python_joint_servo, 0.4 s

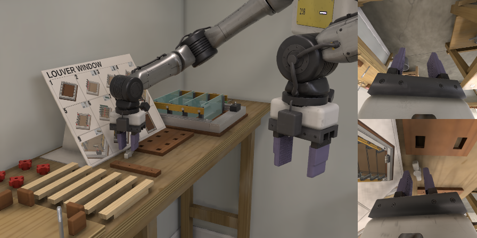R joints 51 24 -73 71 56 -78 -23, 560 -155 36, 0 0 -100, -93 36 0, 28. L joints 11 93 -45 138 65 -66 87, 266 400 194, 0 1 -100, -57 82 1, 52. Torso joints 574. Base. Camera 527 1003 453, -10 -95 -28, -99 10 0
right.servo_j([0.886, 0.420, -1.281, 1.241, 0.983, -1.359, -0.406])
right.gripper.move(0.028)
left.servo_j([0.187, 1.624, -0.779, 2.404, 1.136, -1.151, 1.517])
left.gripper.move(0.052)
torso.move(0.574)
base.move(0.000, 0.000, 0.000)

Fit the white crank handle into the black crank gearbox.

right.servo_j([0.875, 0.408, -1.283, 1.209, 0.976, -1.336, -0.419])
right.gripper.move(0.038)
